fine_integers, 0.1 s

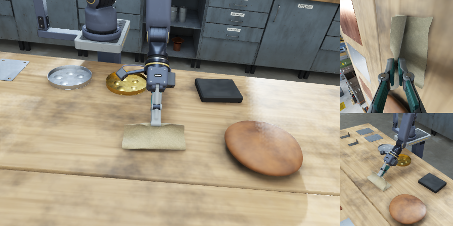R 507 217 58, 71 6 -70, -70 -6 -71, 6. Camera 1067 213 499, -80 5 -59, -1 99 11
50728,21664,5754,-18196,16689,-6916,621

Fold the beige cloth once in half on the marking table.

49245,21562,4254,-18258,16600,-6879,0
